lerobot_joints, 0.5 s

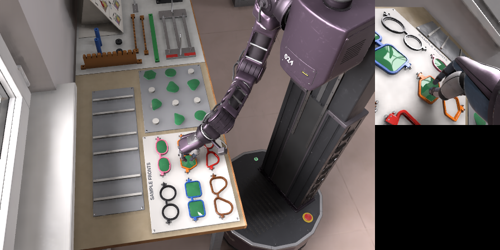R joints -3 9 -29 108 -25 -78 57, 402 -97 26, 3 0 -100, 91 -42 2, 1, tips 12 29 105, 13 49 105, 6 37 62, -8 34 55, -18 33 50. Torso joints 784. Base. Camera 761 428 1119, -32 -48 -82, -83 55 1
{"j1.pos": -3.1, "j2.pos": 9.4, "j3.pos": -29.2, "j4.pos": 107.9, "j5.pos": -24.7, "j6.pos": -78.3, "j7.pos": 56.7, "grip.pos": 2, "thumb_x.pos": 12.3, "thumb_y.pos": 28.9, "thumb_z.pos": 104.6, "index_x.pos": 13.2, "index_y.pos": 49.1, "index_z.pos": 105.5, "middle_x.pos": 5.6, "middle_y.pos": 36.8, "middle_z.pos": 61.9, "ring_x.pos": -8.2, "ring_y.pos": 33.5, "ring_z.pos": 55.4, "little_x.pos": -18.2, "little_y.pos": 33.0, "little_z.pos": 50.0, "t1.pos": 783.8, "forward.pos": 0.0, "left.pos": 0.0, "turn_left.pos": 0.0}

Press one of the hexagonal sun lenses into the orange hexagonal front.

{"j1.pos": -3.2, "j2.pos": 9.3, "j3.pos": -29.2, "j4.pos": 106.4, "j5.pos": -25.0, "j6.pos": -76.9, "j7.pos": 57.3, "grip.pos": 0, "thumb_x.pos": 13.6, "thumb_y.pos": 40.4, "thumb_z.pos": 101.3, "index_x.pos": 15.4, "index_y.pos": 38.7, "index_z.pos": 102.0, "middle_x.pos": 5.4, "middle_y.pos": 36.9, "middle_z.pos": 59.2, "ring_x.pos": -8.2, "ring_y.pos": 34.0, "ring_z.pos": 53.2, "little_x.pos": -17.8, "little_y.pos": 33.1, "little_z.pos": 48.2, "t1.pos": 783.8, "forward.pos": 0.0, "left.pos": 0.0, "turn_left.pos": 0.0}
